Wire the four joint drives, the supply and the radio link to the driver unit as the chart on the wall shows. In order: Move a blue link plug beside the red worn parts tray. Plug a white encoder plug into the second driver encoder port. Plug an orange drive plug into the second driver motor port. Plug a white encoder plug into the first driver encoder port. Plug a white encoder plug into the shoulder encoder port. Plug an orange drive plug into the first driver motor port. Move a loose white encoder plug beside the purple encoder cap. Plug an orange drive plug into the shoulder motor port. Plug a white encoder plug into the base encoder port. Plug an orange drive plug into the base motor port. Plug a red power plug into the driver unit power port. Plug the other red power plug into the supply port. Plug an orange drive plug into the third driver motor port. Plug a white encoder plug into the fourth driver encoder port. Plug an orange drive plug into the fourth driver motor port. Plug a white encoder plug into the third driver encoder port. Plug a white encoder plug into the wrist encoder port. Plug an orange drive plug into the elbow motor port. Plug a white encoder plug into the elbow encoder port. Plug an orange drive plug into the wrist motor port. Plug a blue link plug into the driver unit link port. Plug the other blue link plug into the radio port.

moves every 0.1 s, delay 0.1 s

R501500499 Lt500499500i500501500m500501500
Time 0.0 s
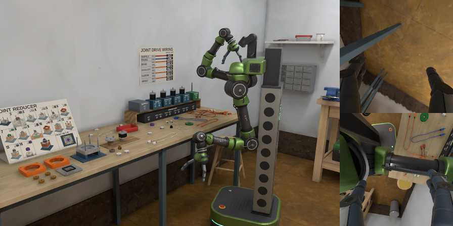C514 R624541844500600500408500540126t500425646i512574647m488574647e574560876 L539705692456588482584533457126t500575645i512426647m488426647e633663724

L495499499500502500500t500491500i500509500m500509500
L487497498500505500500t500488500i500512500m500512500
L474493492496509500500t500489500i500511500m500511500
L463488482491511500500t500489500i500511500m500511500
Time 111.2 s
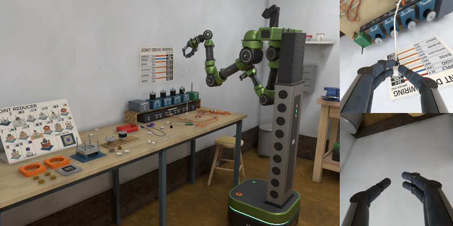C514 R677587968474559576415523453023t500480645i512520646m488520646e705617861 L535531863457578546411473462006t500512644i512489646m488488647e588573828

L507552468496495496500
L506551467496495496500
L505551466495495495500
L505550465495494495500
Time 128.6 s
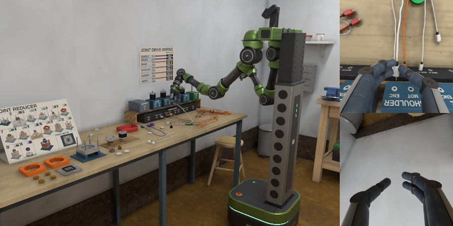C514 R677586968474559576415523453023t500480645i512520646m488520646e705617861 L513622847499600500428500431006t500512644i512491646m488488647e590593806

hold
hold
L499499502500501499500
L497499505499501499500
L493498509499501498500
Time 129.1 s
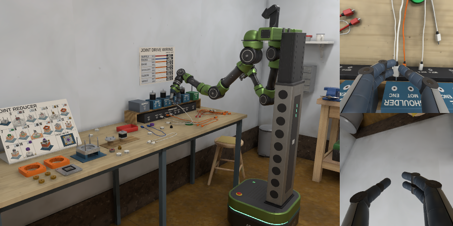C514 R677587968474559576415523453023t500480645i512520646m488520646e705617861 L513623847499600501428500431006t500512644i512491646m488488647e590593806

L491499510498501498500
L491499510
L493499508499501499500
L495499505
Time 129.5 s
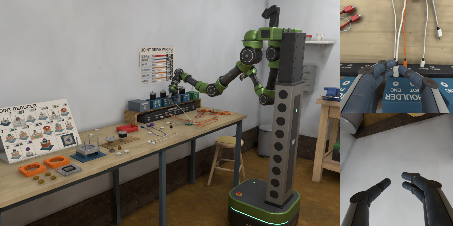C514 R677586968474559576415523453023t500480645i512520646m488520646e705617861 L511622850501600499427500432006t500512644i512491646m488488647e586589810

L496499503
L496499503
L497499503501500501500
L498499502
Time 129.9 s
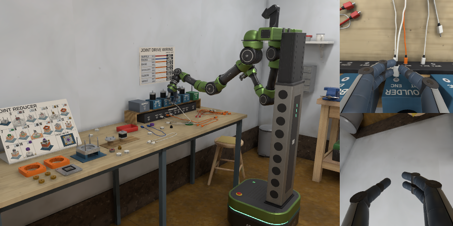C514 R677586968474559576415523453023t500480645i512520646m488520646e705617861 L508622853502600498427500432006t500512644i512491646m488488647e584586811

hold
hold
hold
L498499502503500502500t500487494i500512495
L497499503504500504500
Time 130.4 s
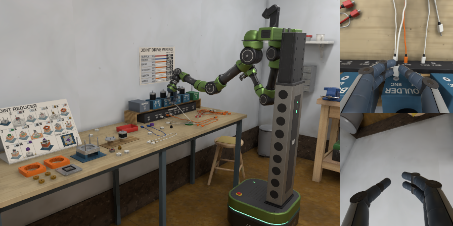C514 R677586968474559576415523453023t500480645i512520646m488520646e705617861 L508622853502600499427500432006t500512644i512491646m488488647e584586811

L497499503505500505500
L497498503506500506500
L495497504505500505500
L494497505504500504500
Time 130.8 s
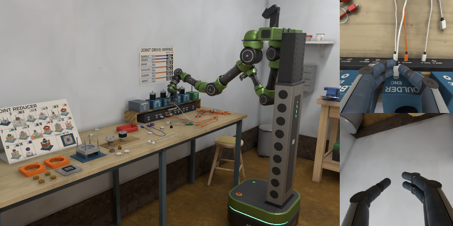C514 R677586968474559576415523453023t500480645i512520646m488520646e705617861 L507622854497600504427500432006t500512644i512491646m488488647e586588810

L493497507
L493497507
hold
L495496505
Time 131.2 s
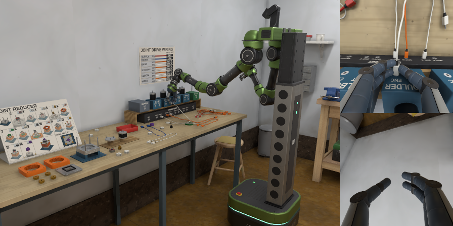C514 R677586968474559576415523453023t500480645i512520646m488520646e705617861 L506622855495600506427500432006t500512644i512490646m488488647e586588810

L495497505
L495498504
L497499502
L499499501
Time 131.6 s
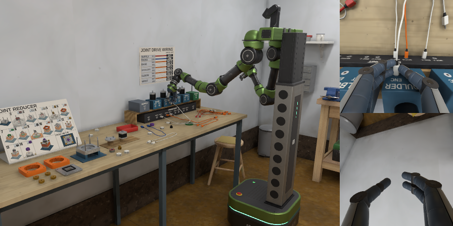C514 R678586968474559576415523453023t500480645i512520646m488520646e705617862 L506622855495600506427500432006t500512644i512490646m488488647e586588810

L500500500
L501501499
hold
hold
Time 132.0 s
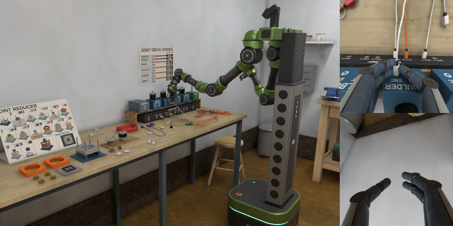C514 R677586968474559576415523453023t500480645i512520646m488520646e705617862 L506622855494600507427500432006t500512644i512490646m488488647e586589809

L501500500
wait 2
Li500512495
Lt500492497i500507497m500508497
Lt500501500i500497499m500499499
Lt500508501i500490500m500493500
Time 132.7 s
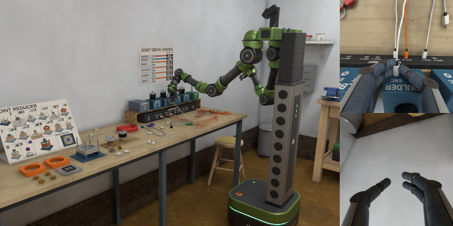C514 R677586968474559576415523453023t500480645i512520646m488520646e705617861 L506623855494600507427500432006t500513644i512490646m488488647e587589809

Lt500509502i500489501m500492500
Lt500509501i500490501m500493500
Lt500504500i500496500
Lt500501500i500499500m500499500
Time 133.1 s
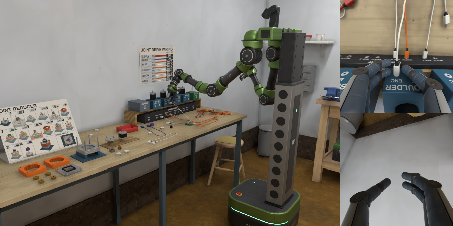C514 R677587968474559576415523453023t500480645i512520646m488520646e705617861 L506623855494600507427500432025t500522646i512480647m488480647e587589809

L501498498t500499500i500501500
L505490495
L510480490500502500500
L520473481500508500500
L529472475499514500500
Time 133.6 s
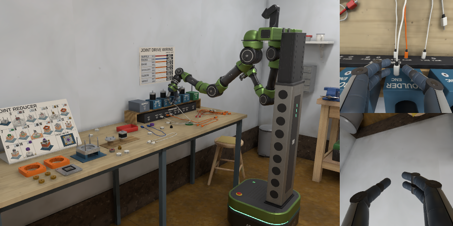C514 R677587968474559576415523453023t500480645i512520646m488520646e705617861 L508620853494600507426500432024t500521645i512480647m488480647e587590808

L539475476499519500500
L546480483499521500500
L551487496499522500500
L553493508499522499500
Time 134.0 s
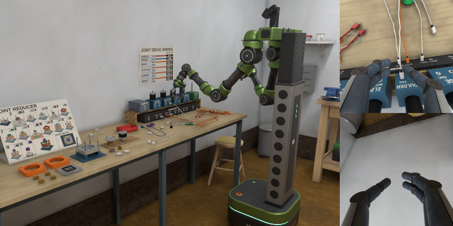C514 R677586968474559576415523453023t500480645i512520646m488520646e705617861 L520611846495600508414499449024t500521645i512480647m488480647e595599802

L553497517499522499500
L551500522499521499500
L550502525499521500500
L550503526500522500500
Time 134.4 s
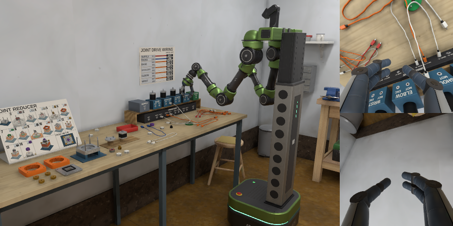C514 R677587968474559576415523453023t500480645i512520646m488520646e705617861 L539609850497600508403499474024t500521645i512480647m488480647e606605800

L549503526500522499500
L549504525500521499500
L549506526500521499500
L549508526500522500500
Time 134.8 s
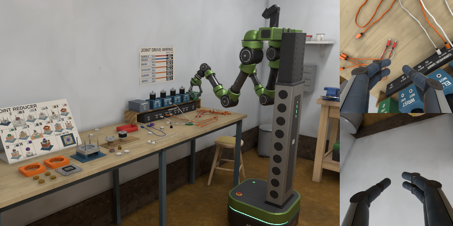C514 R677586968474559576415523453023t500480645i512520646m488520646e705617861 L557610860499600508400499501024t500521645i512480647m488480647e614608800

L548510526500522500500
L548511525499522500500
L548513525500521500500
L548515524500521499500
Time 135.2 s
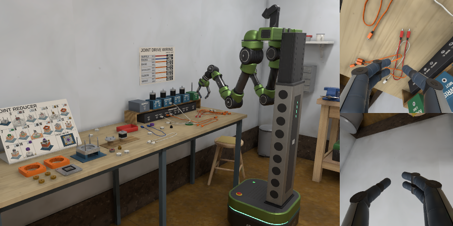C514 R677587968474559576415523453023t500480645i512520646m488520646e705617861 L573613869500600507403499525024t500521645i512480647m488480647e622610799

L547518524500521499500
L546519524500522499500
L545520524500522500500
L545520524500522500500
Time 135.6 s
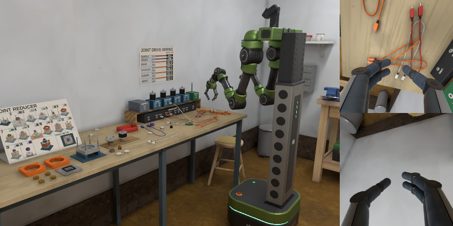C514 R677587968474559576415523453023t500480645i512520646m488520646e705617861 L592620879502600505415499553024t500521645i512480647m488480647e628612798

L546520524500521500500
L546520523500521499500
L545520523500521499500
L543519522500520499500
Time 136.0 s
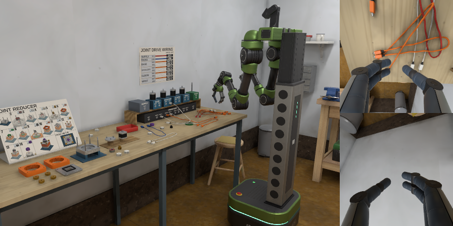C514 R677587968474559576415523453023t500480645i512520646m488520646e705617861 L609628888503600503433500574024t500521645i512480647m488480647e633612798

L537516519500515500500
L530512515501509500500
L518507509
hold
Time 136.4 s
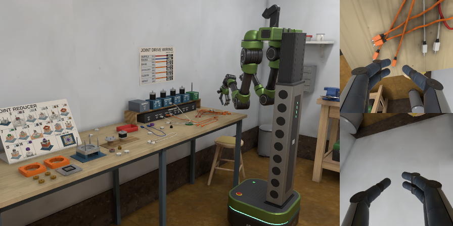C514 R678587968474559576415523453023t500480645i512520646m488520646e705617861 L623634895504600502449501586024t500521645i512480647m488480647e636612800

hold
hold
hold
hold
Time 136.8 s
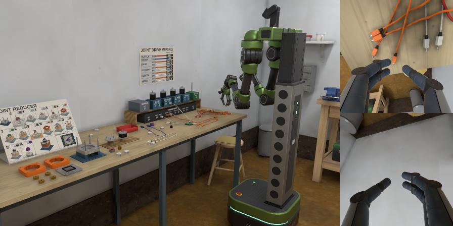C514 R677587968474559576415523453023t500480645i512520646m488520646e705617861 L625635897504600502450500587024t500521645i512480647m488480647e637612800

L501507498500503500500
L502515498500506500500
L502524497500509500500
L502529497500510499500
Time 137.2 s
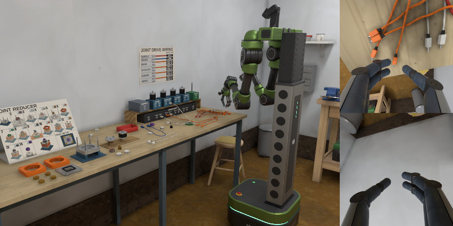C514 R678587968474559576415523453023t500480645i512520646m488520646e705617861 L625637896504600502453500588024t500521645i512480647m488480647e637612799

L501528497
L501524498501504500500
L501516499
L501512498
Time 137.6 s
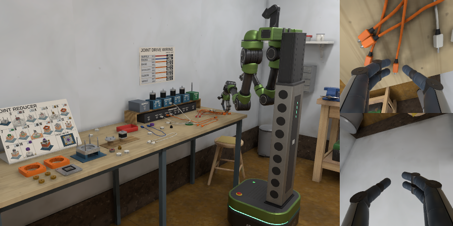C514 R677587968474559576415523453023t500480645i512520646m488520646e705617861 L626648896505600502461500592024t500521645i512480647m488480647e636613796

L500507498
L500504499
L500502499
hold
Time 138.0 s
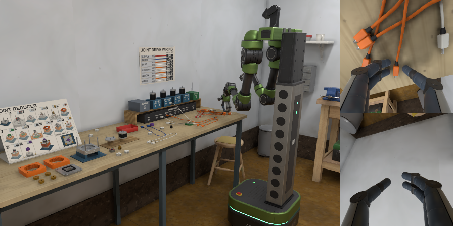C514 R678586968474559576415523453023t500480645i512520646m488520646e705617861 L626650896505600502462500592024t500521645i512480646m488480647e637614794

hold
Lt500495500i500504500m500505500
hold
Lt500495500m500505500
Lt500495500i500504500m500505500
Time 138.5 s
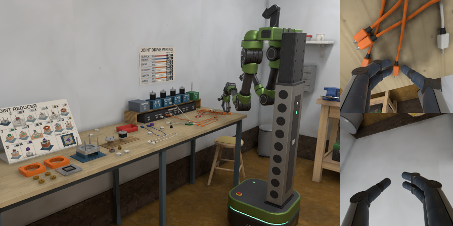C514 R678587968474559576415523453023t500480645i512520646m488520646e705617861 L626650896505600502462500592018t500518645i512482646m488484647e637614795

Lt500495500i500504500m500505500
Lt500495500i500504500m500505500
Lt500497500i500504500m500503500
Lt500501500i500504501m500500499
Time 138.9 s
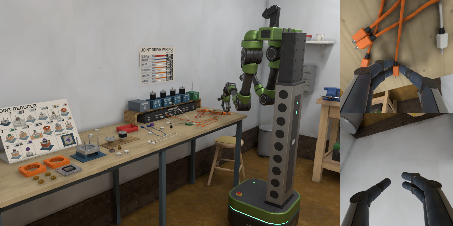C514 R678587968474559576415523453023t500480645i512520646m488520646e705617862 L626650896505600502462500592011t500514646i512485646m488487647e637614794

Li500504500m500500499
Li500505500
Li500505500
Lt500499500i500499500
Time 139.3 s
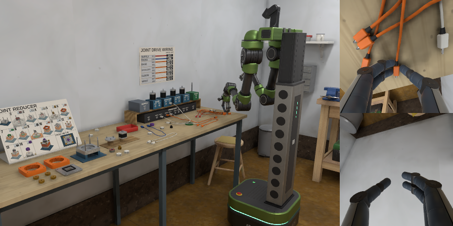C514 R678586968474559576415523453023t500480645i512520646m488520646e705617861 L626650896505600502462500592010t500515646i512489646m488487647e637614794

Lt500495498i500501499m500503499
Lt500492497i500504498m500505498
Lt500491497i500506498m500506498
Lt500493497
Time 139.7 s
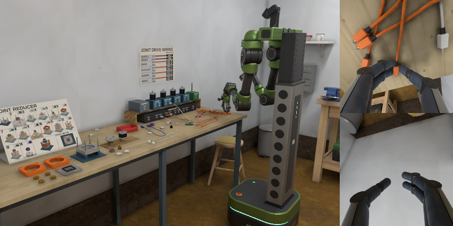C514 R677587968474559576415523453023t500480645i512520646m488520646e705617862 L626651896505600502462500592008t500513645i512489646m488488646e637614794

hold
hold
L500497499t500489496i500508497m500509497
L500490499t500487494i500510496m500511496
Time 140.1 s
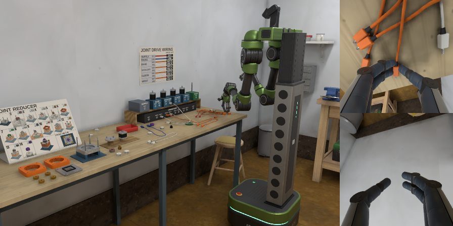C514 R678587968474559576415523453023t500480645i512520646m488520646e705617862 L626651896505600502462500592007t500513645i512490646m488488646e637614794

L500479499
L500467499
L499456498503499498500
L498447497505497496500
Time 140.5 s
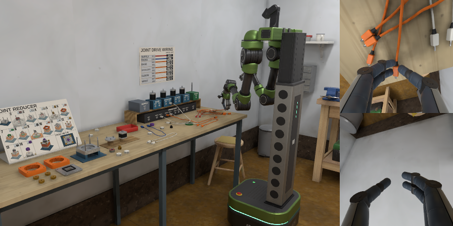C514 R677587968474559576415523453023t500480645i512520646m488520646e705617862 L626643896505600503462500592006t500512644i512490646m488488646e636613796

L495441495508496495500
L491439493510495495500
L487438491510494495500
L485438491510494495500
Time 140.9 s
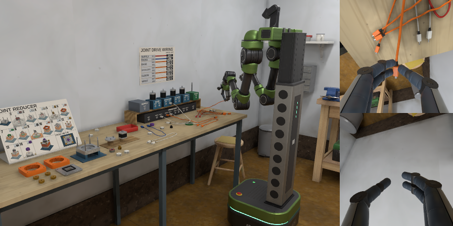C514 R677587968474559576415523453023t500480645i512520646m488520646e705617861 L624621895510599514457492590006t500512644i512490646m488488646e635613798

L482438491510494495500
L480439491511494496500
L477440490511493496500
L476440491511493496500
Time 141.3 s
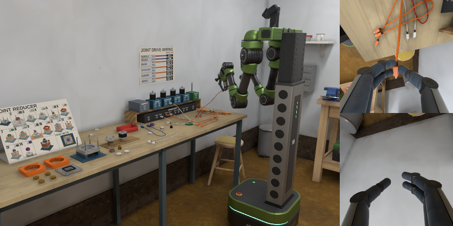C514 R677587968474559576415523453023t500480645i512520646m488520646e705617861 L617599892515595528449483584006t500512644i512490646m488488646e631611802

L474440491511493497500
L474440492511494497500
L473440492511494498500
L473440492511494498500
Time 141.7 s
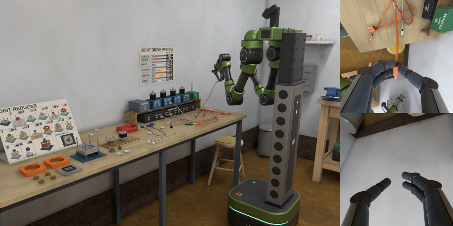C514 R677587968474559576415523453023t500480645i512520646m488520646e705617861 L609580890516590540442475578006t500512644i512490646m488488646e625606809

L474440492511493499500
L476440492511494499500
L480440492511494499500
L483439491511495499500
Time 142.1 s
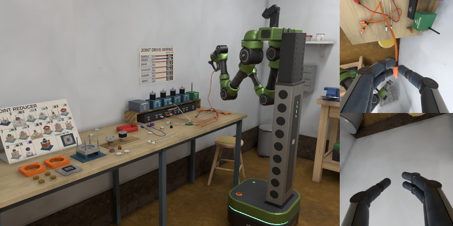C514 R677587968474559576415523453023t500480645i512520646m488520646e705617861 L598555888514582555435465567006t500511644i512489646m488488646e615598819

L489439492511496500500
L493438494511498500500
L497438495511499501500
L499439495511499501500
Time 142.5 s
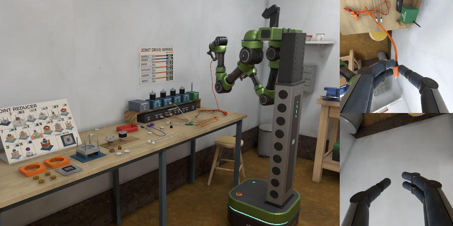C514 R677587968474559576415523453023t500480645i512520646m488520646e705617861 L594533887511574567432457559006t500511644i512489646m488488646e606586828

L500440496510499501500
L501442496510499501500
L501448496508499501500
L500457496507500500500
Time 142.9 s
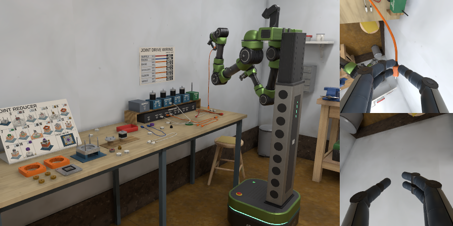C514 R677587968474559576415523453023t500480645i512520646m488520646e705617861 L594511886510565576432449552006t500511644i512489646m488487646e599571837

L500469497505500499500
L500480498
L500489498502499499500
hold
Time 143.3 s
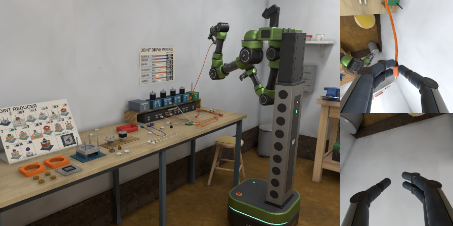C514 R677587968474559576415523453023t500480645i512520646m488520646e705617861 L594501886510561579431447549006t500511644i512489646m488487647e596562840

hold
hold
hold
hold
